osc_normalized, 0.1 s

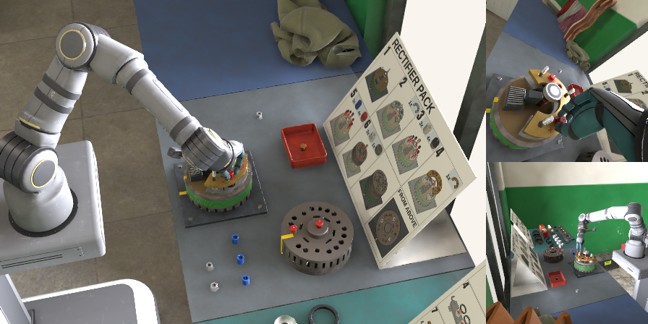R 466 -49 110, 0 0 -100, 68 74 0, 8, tips 13 29 104, 20 49 106, 5 49 105. Base. Camera 315 -1001 1279, 12 64 -76, 98 -21 -2

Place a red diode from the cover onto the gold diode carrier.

[-0.001, -0.001, -0.002, 0.000, 0.000, 0.000, 1.00, 0.000, 0.000, 0.000, 0.000, 0.000, 0.000, 0.000, 0.000, 0.000, 0.000, 0.000, 0.000]
